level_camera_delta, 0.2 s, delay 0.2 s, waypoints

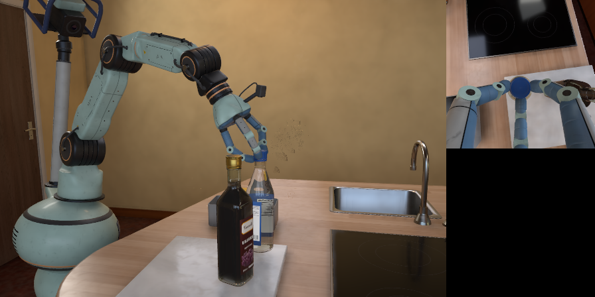R 72 152 855, 49 84 -21, -73 27 -63, 25, tips 0 -24 146, 20 11 146, -12 7 145. Camera 1320, 0 16 99, 100 2 0

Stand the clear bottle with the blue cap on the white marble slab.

R499501500500499500485t500518492i480481486m516491490
